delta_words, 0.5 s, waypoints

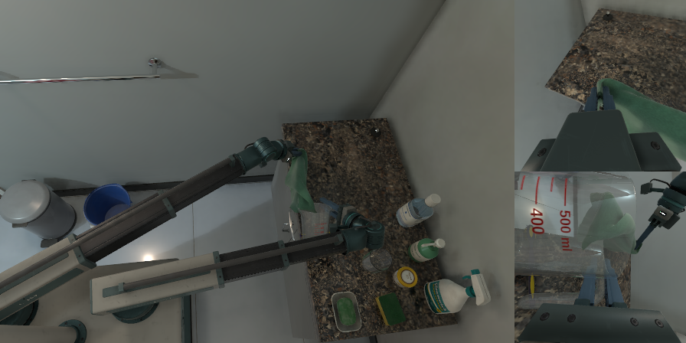R 319 1083 415, -42 63 65, 1 -72 70, 12. L 240 1097 632, 61 69 38, 53 0 -85, 9. Camera 2075, 7 90 44, 100 -7 0

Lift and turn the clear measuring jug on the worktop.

R right 4 up 2 near 12 ccw 1 close 12 L away 2 tipaway 1 tipright 1 close 5
